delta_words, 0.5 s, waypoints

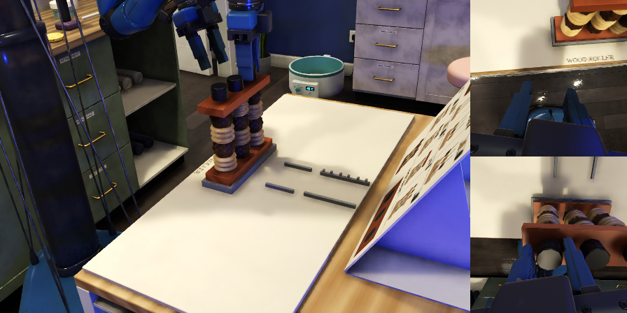R 3 355 950, -1 100 0, -30 0 -95, 38. L -75 377 1080, 30 91 -30, -71 0 -70, 41. Base. Camera 559, -4 50 86, 100 7 0

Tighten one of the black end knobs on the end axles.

R right 1 down 1 ccw 62 L right 0 tipaway 0 B500500500
